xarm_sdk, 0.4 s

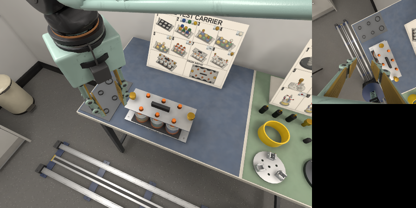R 940 -213 254, 1 -1 -100, -55 -84 0, 60. Base. Camera 713 -27 680, 20 -47 -86, -92 -39 0
arm.set_servo_cartesian([940.1, -212.5, 253.9, 180.0, -0.8, -33.0])
arm.set_gripper_position(292)
base.move(0.0, 0.0, 0.0)

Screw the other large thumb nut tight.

arm.set_servo_cartesian([937.3, -188.2, 263.5, 180.3, -0.2, -33.0])
